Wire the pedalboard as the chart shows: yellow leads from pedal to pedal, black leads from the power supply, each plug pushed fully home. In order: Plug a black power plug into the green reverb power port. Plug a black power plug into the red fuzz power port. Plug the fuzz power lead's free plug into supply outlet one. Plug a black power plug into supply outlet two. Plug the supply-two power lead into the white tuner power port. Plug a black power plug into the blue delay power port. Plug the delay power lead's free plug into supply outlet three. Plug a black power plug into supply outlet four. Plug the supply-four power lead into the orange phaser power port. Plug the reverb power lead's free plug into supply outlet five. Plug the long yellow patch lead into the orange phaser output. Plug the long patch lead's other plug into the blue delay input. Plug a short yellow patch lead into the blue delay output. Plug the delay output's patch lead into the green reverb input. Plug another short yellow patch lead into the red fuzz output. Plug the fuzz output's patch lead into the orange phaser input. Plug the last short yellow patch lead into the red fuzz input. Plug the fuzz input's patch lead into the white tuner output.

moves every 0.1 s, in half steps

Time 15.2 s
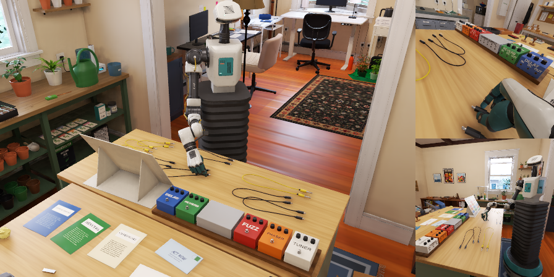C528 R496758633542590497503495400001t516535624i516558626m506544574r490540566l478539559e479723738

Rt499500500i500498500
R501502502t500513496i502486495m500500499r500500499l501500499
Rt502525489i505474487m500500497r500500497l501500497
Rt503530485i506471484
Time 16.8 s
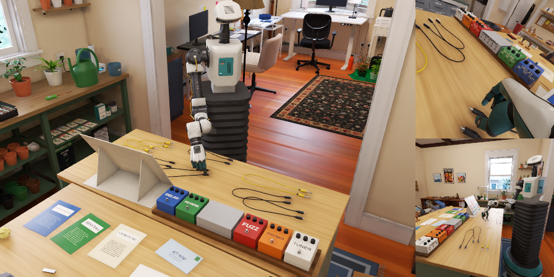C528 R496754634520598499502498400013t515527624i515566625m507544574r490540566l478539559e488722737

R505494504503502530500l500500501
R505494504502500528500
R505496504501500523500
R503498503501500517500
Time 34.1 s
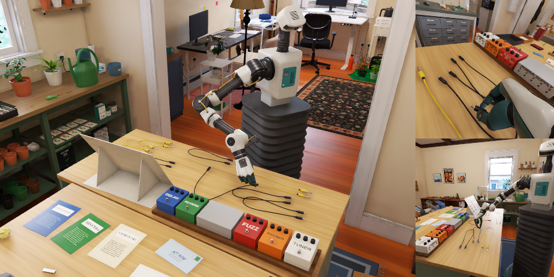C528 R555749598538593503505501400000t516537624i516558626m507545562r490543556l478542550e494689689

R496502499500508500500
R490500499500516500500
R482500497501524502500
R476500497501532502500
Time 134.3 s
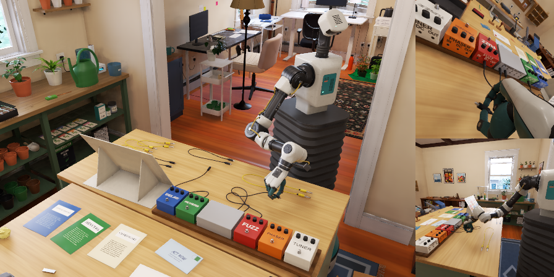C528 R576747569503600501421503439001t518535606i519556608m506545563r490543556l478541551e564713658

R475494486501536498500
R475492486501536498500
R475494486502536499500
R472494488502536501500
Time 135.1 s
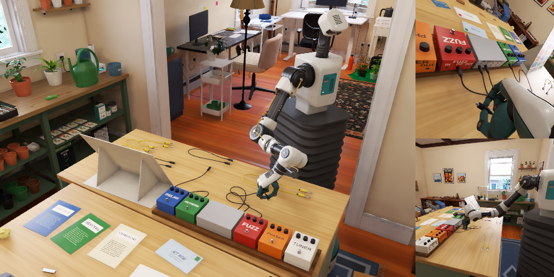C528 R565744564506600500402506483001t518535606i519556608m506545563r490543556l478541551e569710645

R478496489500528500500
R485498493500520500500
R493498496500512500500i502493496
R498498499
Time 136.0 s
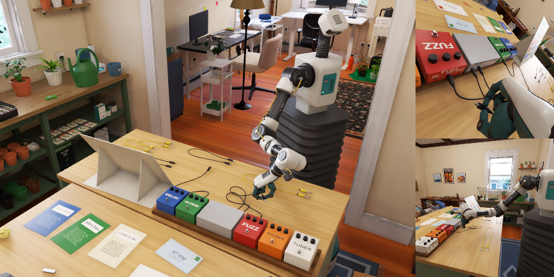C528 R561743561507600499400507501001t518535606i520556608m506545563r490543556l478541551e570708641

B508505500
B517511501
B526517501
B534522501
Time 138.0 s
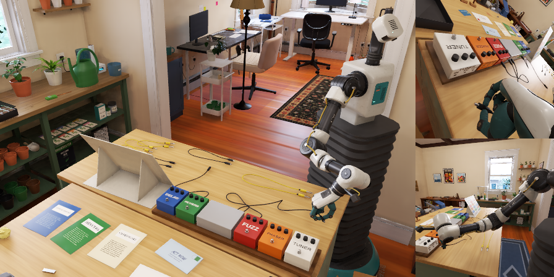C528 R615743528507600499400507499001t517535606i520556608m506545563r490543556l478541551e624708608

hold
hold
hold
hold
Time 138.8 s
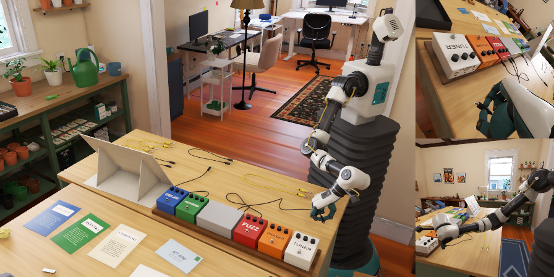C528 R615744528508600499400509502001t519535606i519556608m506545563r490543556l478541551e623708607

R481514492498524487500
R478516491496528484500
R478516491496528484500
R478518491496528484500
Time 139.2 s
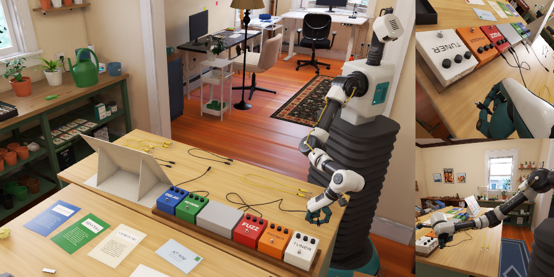C528 R612746526518598495403518518001t519535606i519556608m506545563r490543556l478541551e621704604

R478516491496528484500
R478516491496528484500
R477516487496528484500
R476518482495526482500
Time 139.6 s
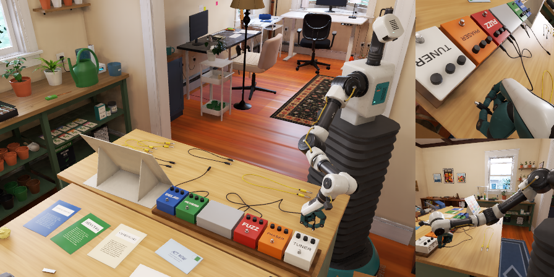C528 R607750523528595488412530537001t519535606i519556608m506545563r490543556l478541551e619701601

R476518474493524483500
R479516473492518485500
R486512477495512490500
R490508484496508493500
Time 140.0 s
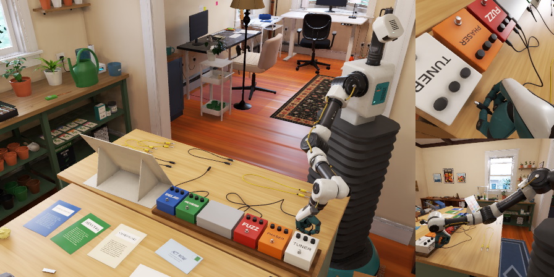C528 R603753518535591480421540546001t519535606i519556608m506545563r490543556l478541551e621697596

hold
hold
hold
hold
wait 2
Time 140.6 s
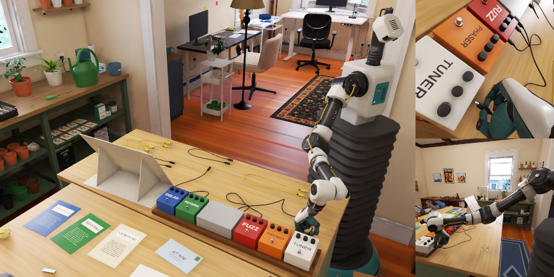C528 R602753516537590478423543548001t519535606i519556608m506545563r490543556l478541551e621697595

R501498504
hold
Rt500508496
hold
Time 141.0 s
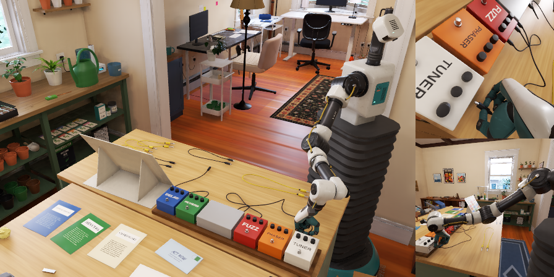C528 R602753516537591478423543548000t519535606i519556608m506545563r490543556l478541551e621697596

hold
R501500498500498500500
R499502496498496501500
R498502493498496501500
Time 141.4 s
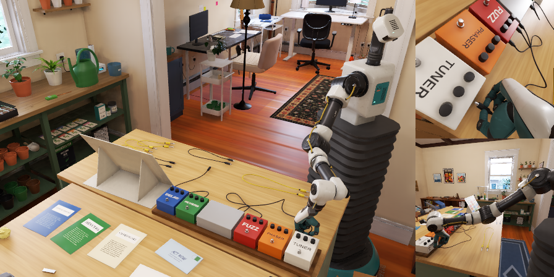C528 R602753516537590478423543547000t518535606i519556608m506545563r490543556l478541551e621696595

R497504495498496501500
R497500495
R499500496
R499498496
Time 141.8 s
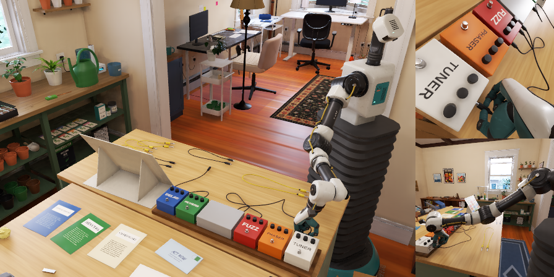C528 R601753514537590478422543545000t518535606i519556608m506545563r490543556l478541551e622696594

R499500496
R497500497
R499502498
R497500497
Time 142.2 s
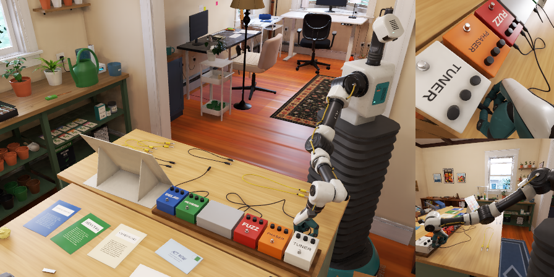C528 R600754513537590478422543545000t518535606i519556608m506545563r490543556l478541551e624695592

R497500495
hold
hold
hold
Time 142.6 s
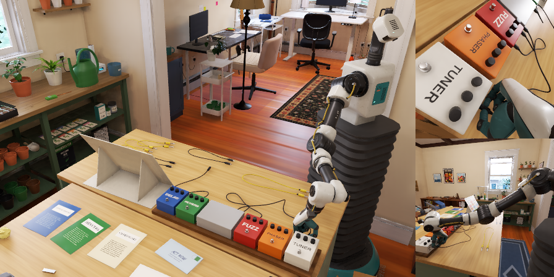C528 R600753512537590478422543545000t518535606i519556608m506545563r490543556l478541551e625694591

R500500500
R499500498
R499500496
R497500495
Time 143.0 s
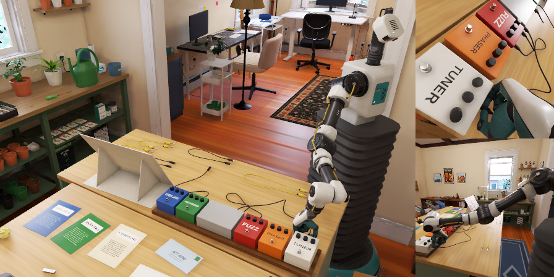C528 R600754512537590478422543545000t517535606i519556608m506545563r490543556l478541551e626694590

R498500493
R498500493
R498500493
R496498493
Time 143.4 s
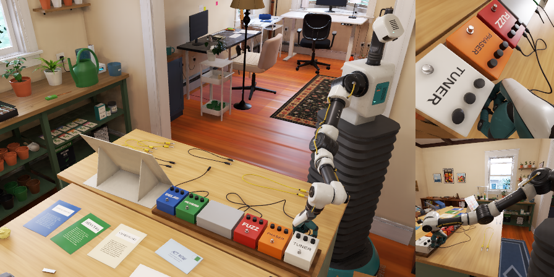C528 R599754511537590478422543545000t517535606i519556608m506545563r490543556l478541551e627693588

R498498493
R498498493
hold
hold
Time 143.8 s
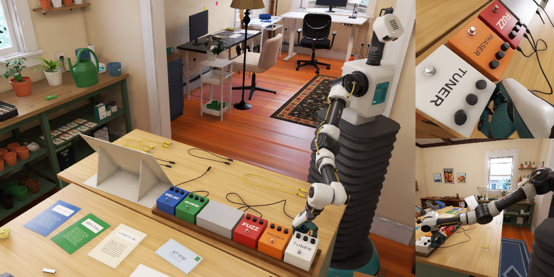C528 R599754510537590478422543545000t516535606i519556608m506545563r490543556l478541551e628692587

hold
R501500498t502505498i501493496
R500500500t502504499i501495497
R502498501t502503499
R501498502t503502499i501496498m500500501r500500501l500500501
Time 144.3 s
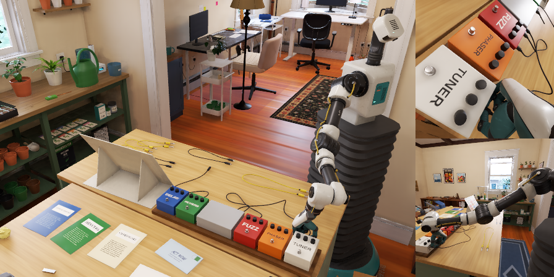C528 R599754510537590478422543545001t516535606i519556608m506545563r490543556l478541551e628692587

R503498503t502502499m500500502r500500502
R503500505i501497498m500499503r500499502l501499502
Rt501502499m500499503r500499502l501499502
R505500506i500498499m500499503r500499502l501499502
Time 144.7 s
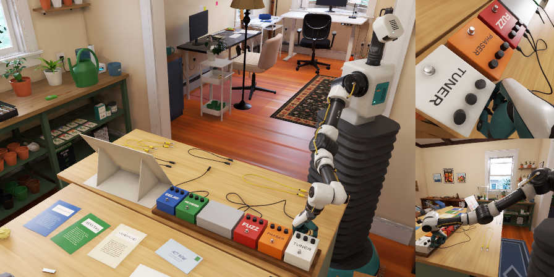C528 R599754511537590478422543545001t518534607i519556608m506544565r490542558l478541553e627693588

Rr500500502l500500502
R505500506m500500502r500500502l500500502
R505500506
R504500507m500500502
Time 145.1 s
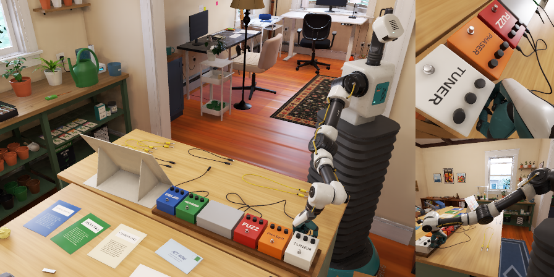C528 R599754511537590478421543545001t518534606i519557608m506543568r490541561l478540555e627694589

Rr500500501
hold
R503500505t499501500l501499501
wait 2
Rt500501500i500499500
Rt501500500i500499500l500501499
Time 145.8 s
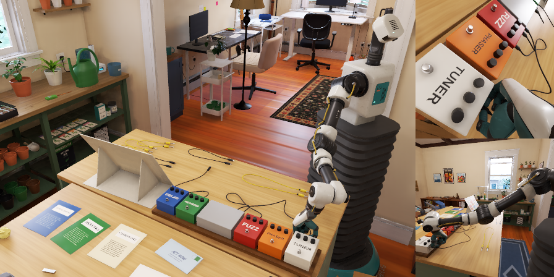C528 R600754511537590478422543545001t518534607i518557608m506543569r490541562l479539556e626694590

Rt501498500i500502500
Rt500495501i499504499
Rt499493499i499509499m500500501r500500501l500500501
Rt499495501m500500502r500500502l500499502
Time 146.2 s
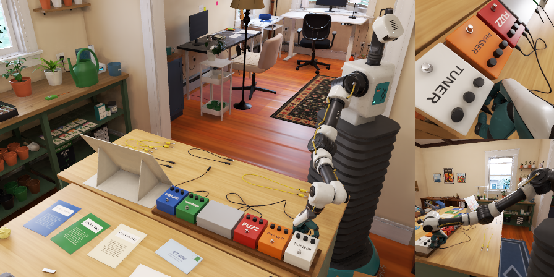C528 R600754512537590478422543545008t519529607i518561608m506543570r490541562l479540556e626694590

Rt499499499m500500502r500499503l500499503
Ri500501500m500500503r500499503
R501496504m500500503
R500490508499498502500l500500501
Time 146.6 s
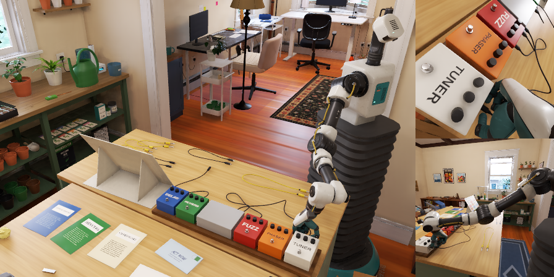C528 R600754512537590478422543545011t518528606i518566607m506543573r490540565l479539559e626694590

R500478515501496502500
R502468521501494504500
R509464526504490507500
R520466525505482512500
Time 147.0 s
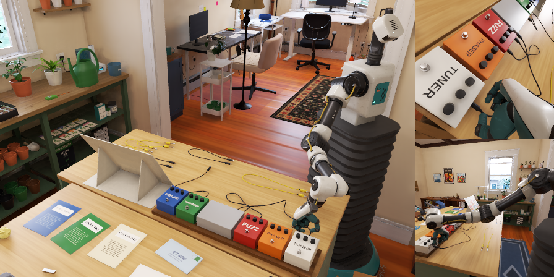C528 R600747516534592481417539541011t518528606i518566607m506543574r490540566l478539559e620695595

R530470519508476515500
R535474517509472517500
R537480515509470519500
R537484515507470519500
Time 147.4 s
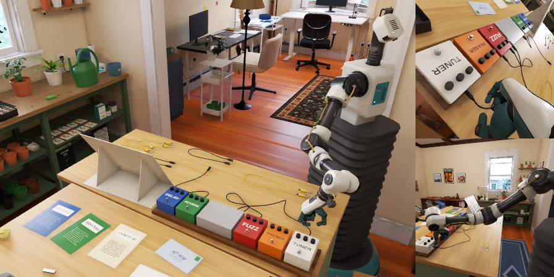C528 R606743519525597492407526526011t518528606i518566607m506543574r490540566l478539559e621698598

R538490518504468514500
R537498522501466511500
R537504524500466508500
R535506523498466506500
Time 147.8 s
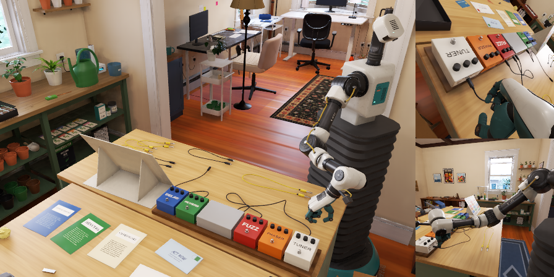C528 R612742523519598497402519507011t518528606i518566607m506543574r490540566l478539559e621703603

R535506523498464506500
R535508523496462505500
R536508526496464505500
R534508525496464505500
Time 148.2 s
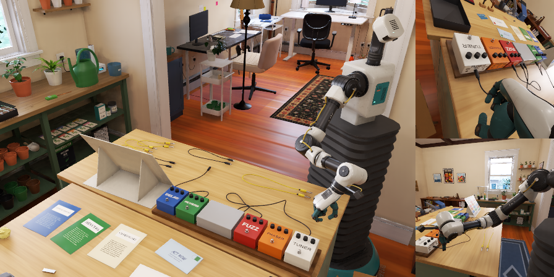C528 R620743528515599500403514480011t518528606i518566607m506543574r490540566l478539559e618706610

R536508526498464506500
R537508524499464504500
R537508524499464504500
R535510523496464505500
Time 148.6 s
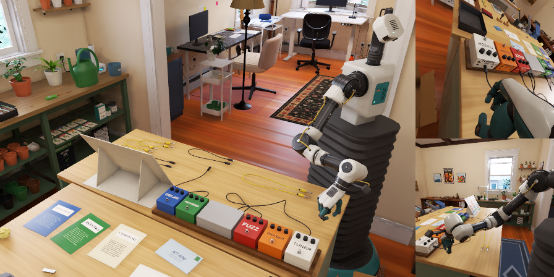C528 R626745533511599502411511456011t518528606i518566607m506543574r490540566l478539559e615708617

R537510524496464505500
R537510524496464505500
R537508524498464506500
R537508524498464506500
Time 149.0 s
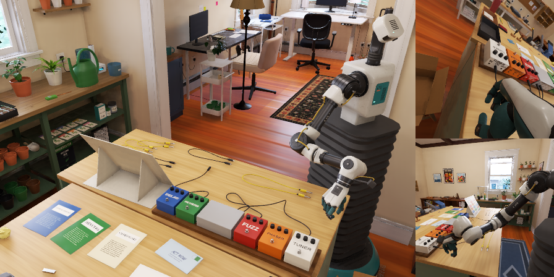C528 R633746537507600502424506436011t518528606i518566607m506543574r490540566l478539559e615711625

R537508524497464503500
R535510523497464503500
R535510523496464505500
R537510524498464506500
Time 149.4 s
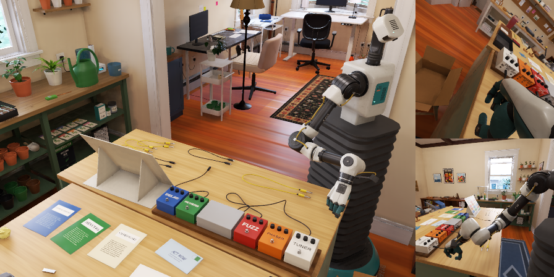C528 R638747541504600501440503420011t518528606i518566607m506543574r490540566l478539559e614713631

R535508523498466506500
R533508521499470504500
R526508516497476503500
R519506512498484501500
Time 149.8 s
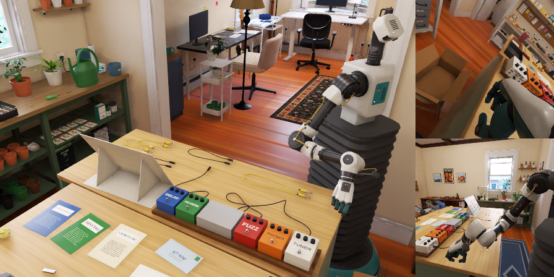C528 R644749546500600500459500409011t518528606i518566607m506543574r490540566l478539559e616715637

R510504507499490502500
R506502502500496500500
hold
hold
hold
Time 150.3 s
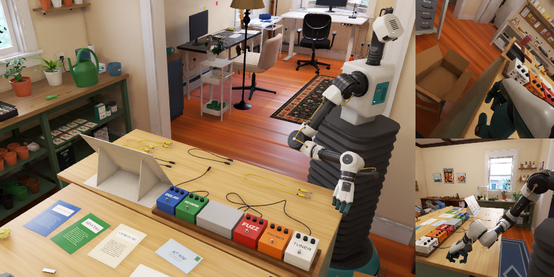C528 R645749546500600500461500408011t518528606i518566607m506543574r490540566l478539559e615715639

hold
R504504499
hold
hold
R502502499
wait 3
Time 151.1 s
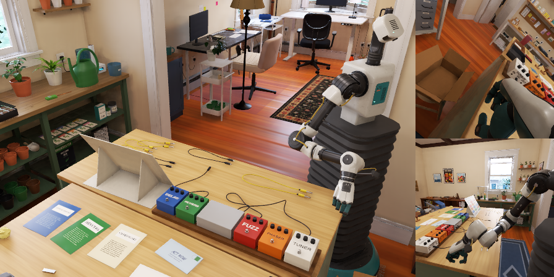C528 R645749546500600500461500408011t518528606i518566607m506543574r490540566l478539559e616715639

B498499500
B496497500
B493495500
B491494500
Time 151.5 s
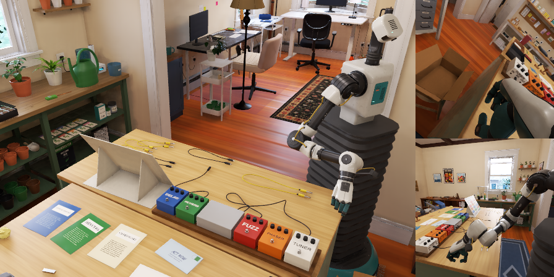C528 R644749546500600500461500408011t518528606i518566607m506543574r490540566l478539559e614715639

B489493500
B487492500
B484490500
B482488500
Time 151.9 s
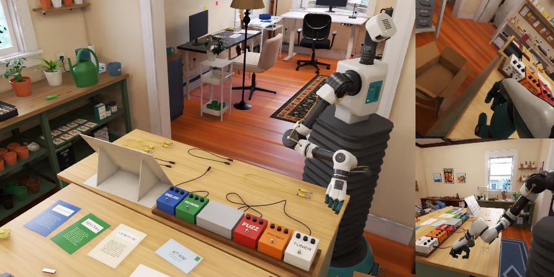C528 R637749550500600500461500408011t518528606i518566607m506543574r490540566l478539559e609715643

B480487500
B478485499
B476484499
B474483500
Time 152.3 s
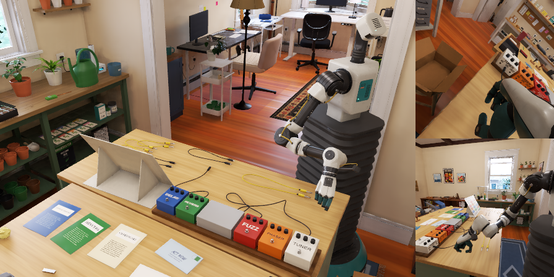C528 R629749555500600500461500408011t518528606i518566607m506543574r490540566l478539559e600715648

B472482500
B471481500
B469479499
B467478500
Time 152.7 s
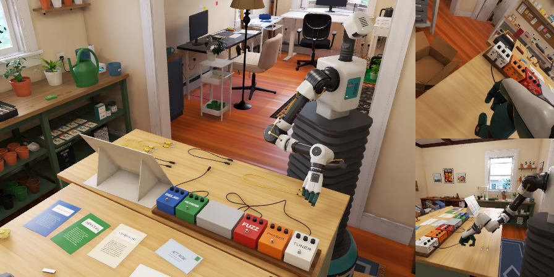C528 R615749564500600500461500408011t518528606i518566607m506543574r490540566l478539559e588715655

B465477500
B464477500
B463476499
B461475499
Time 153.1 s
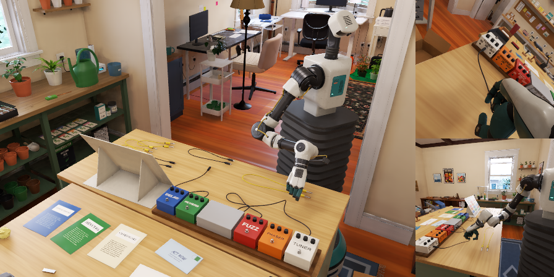C528 R602749572500600500461500408011t518528606i518566607m506543574r490540566l478539559e573715664

B459473500
B459473500
B458472500
B457472499
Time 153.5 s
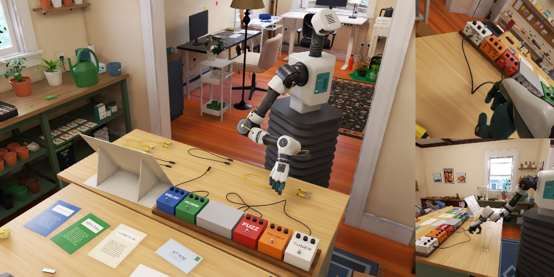C528 R582749583500600500461500408011t518528606i518566607m506543574r490540566l478539559e555715675

B456471499
B456471499
B455471500
B454470500
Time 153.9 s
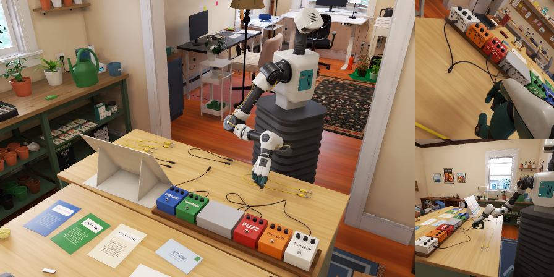C528 R566749593500600500460500408011t518528606i518566607m506543574r490540566l478539559e537715686

B454470500
B453469499
B454470499
B454470499
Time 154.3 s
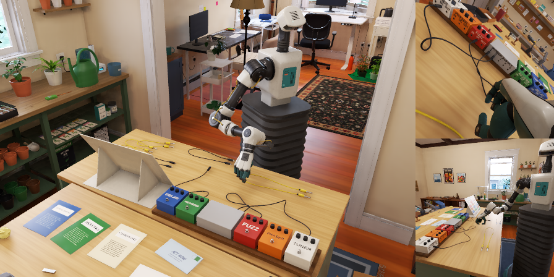C528 R543749607500600500460500408011t518528606i518566607m506543574r490540566l478539559e517715698

B454470500
B454469500
B454470500
B455471499
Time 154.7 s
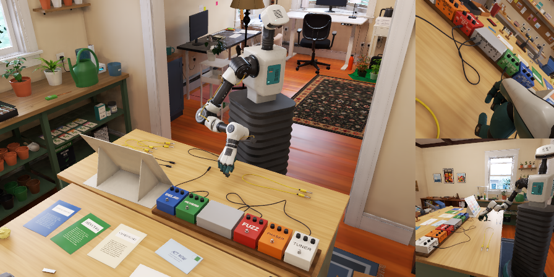C528 R524749618500600500460500408011t518528606i518566607m506543574r490540566l478539559e498715710

B455471499
B456471499
B456471500
B457472500
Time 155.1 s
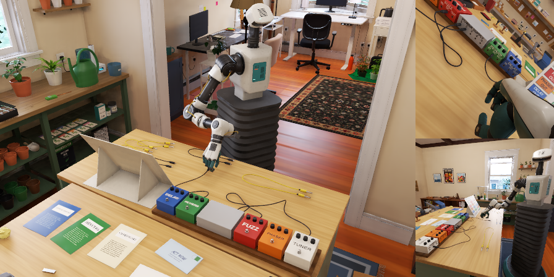C528 R506749630500600500460500408011t518528606i518566607m506543574r490540566l478539559e480715721

B459473500
B460474499
B461474499
B462475500
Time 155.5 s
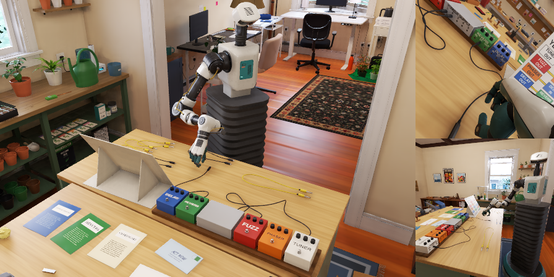C528 R489749640500600500460500408011t518528606i518566607m506543574r490540566l478539559e463715732

B464476500
B466478500
B467478499
B469479500
